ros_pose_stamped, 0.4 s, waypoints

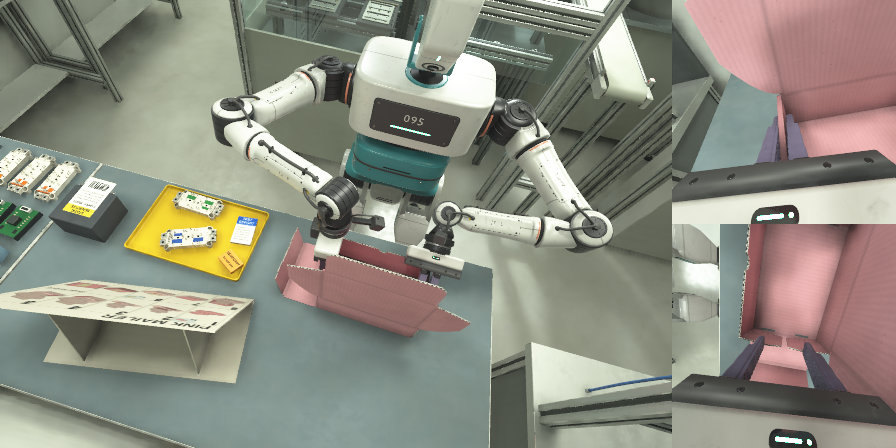R 467 -105 942, 0 0 -100, 100 2 0, 72. L 526 134 898, 86 -1 -51, -4 -100 -4, 10. Base. Camera 837 -46 1701, -53 -8 -84, -27 96 8
right_pose: {position: {x: 0.4673, y: -0.1046, z: 0.9424}, orientation: {x: 0.699, y: 0.715, z: 0.002, w: 0.000}}
right_gripper: {position: 0.0720}
left_pose: {position: {x: 0.5258, y: 0.1336, z: 0.8985}, orientation: {x: -0.867, y: 0.028, z: -0.497, w: 0.009}}
left_gripper: {position: 0.0105}
base: {forward: 0.0000, left: 0.0000, turn_left: 0.000}

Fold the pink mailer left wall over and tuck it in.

right_pose: {position: {x: 0.4647, y: -0.1063, z: 0.9235}, orientation: {x: 0.700, y: 0.714, z: -0.006, w: -0.002}}
right_gripper: {position: 0.0740}
left_pose: {position: {x: 0.5282, y: 0.1332, z: 0.8668}, orientation: {x: -0.876, y: 0.030, z: -0.480, w: 0.024}}
left_gripper: {position: 0.0093}
base: {forward: 0.0000, left: -0.0001, turn_left: 0.000}
